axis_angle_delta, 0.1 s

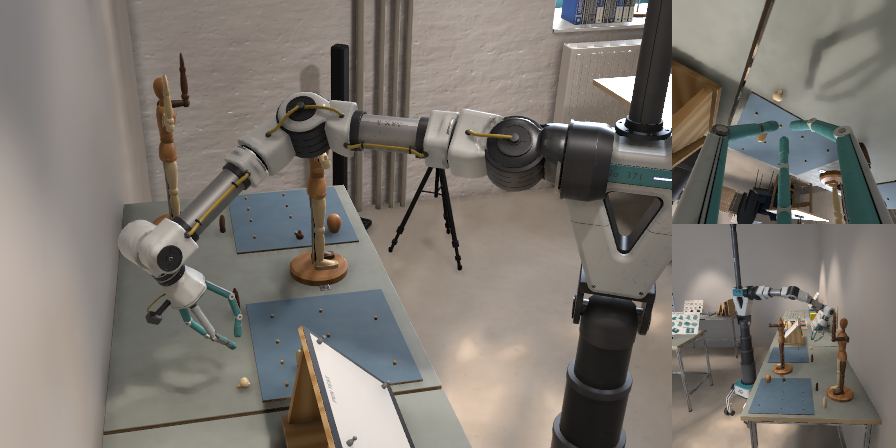R 154 -721 101, -33 37 -87, -83 -55 8, 20, tips 0 -16 199, 14 9 199, -14 8 199. Base. Camera 1311 -102 1050, -84 -28 -47, -32 95 0

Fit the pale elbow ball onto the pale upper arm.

position: 0.3 1.8 -4.0; rotation: 0.82 0.46 0.35 3.6; gripper: 2.0; thumb: 0.0 0.0 0.0; index: 0.0 0.0 0.0; middle: 0.0 0.0 0.0
base: 0.0 0.0 0.0
